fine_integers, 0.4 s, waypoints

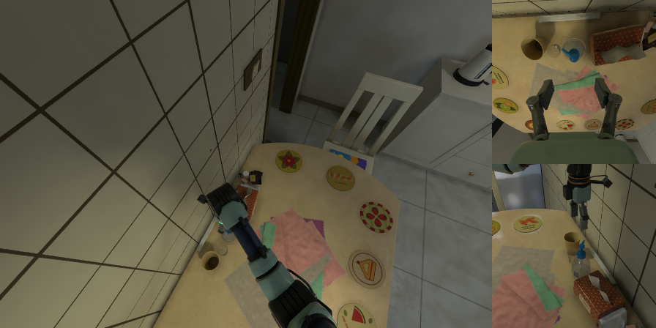R 371 -211 279, 1 0 -100, 0 -100 0, 72. Base. Camera 229 -60 1040, 22 -45 -86, -90 -43 0
37112,-21138,27856,31387,1,101,7171,0,0,0

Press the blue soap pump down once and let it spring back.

36051,-21206,29906,31416,1,-1,9560,-62,0,0
